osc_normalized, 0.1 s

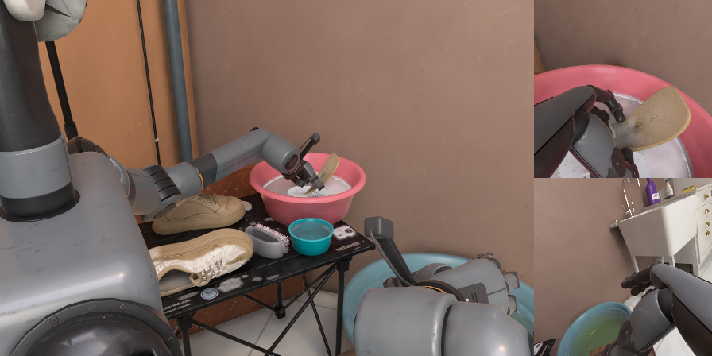R 465 -86 763, 32 78 -54, 94 -32 10, 96, tips 17 -13 122, 29 106 123, 6 107 125, -18 107 121. L 689 621 540, 65 -11 -75, -7 -99 8, 22, tips 17 -20 108, 26 -72 109, 6 -44 73, -13 -40 65. Camera 87 -448 1124, 35 84 -42, 92 -40 -3

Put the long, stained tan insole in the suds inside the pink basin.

[0.000, 0.000, 0.000, 0.000, 0.000, 0.000, -1.00, 0.000, 0.000, 0.000, 0.000, 0.000, 0.000, 0.000, 0.000, 0.000, 0.000, 0.000, 0.000, 0.005, 0.002, -0.018, 0.011, 0.030, 0.000, 0.58, 0.000, 0.000, 0.000, 0.000, 0.000, 0.000, 0.000, 0.000, 0.000, 0.000, 0.000, 0.000]
